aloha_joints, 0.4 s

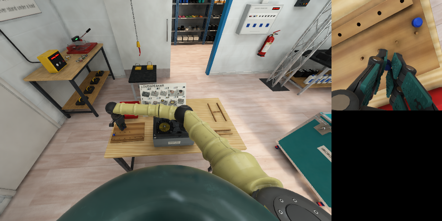R joints 66 -3 92 75 -114 -88 -59, 671 307 63, 0 -1 -100, 68 74 -1, 11. Torso joints 814. Base. Head -5 48. Camera 129 -6 840, 67 -6 -74, -9 -100 0
[1.149, -0.061, 1.612, 1.307, -1.998, -1.534, -1.030, 0.10, 0.814, 0.000, 0.000, 0.000, -0.087, 0.838]

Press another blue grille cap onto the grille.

[1.191, 0.108, 1.658, 1.520, -1.949, -1.606, -1.008, 0.00, 0.813, 0.000, 0.000, 0.000, -0.086, 0.838]
